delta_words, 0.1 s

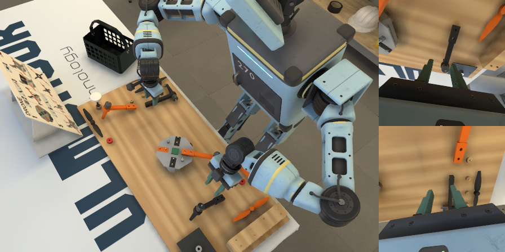R -88 1092 847, 0 100 6, -65 -4 76, 42. L 158 1051 435, -29 93 -20, 57 0 -82, 42. Base. Camera 1946, 6 83 55, 100 -7 0

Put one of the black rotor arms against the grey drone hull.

R left 19 down 11 away 21 tipnear 1 cw 11 L right 14 down 33 near 15 tipnear 1 tipleft 2 B500500500
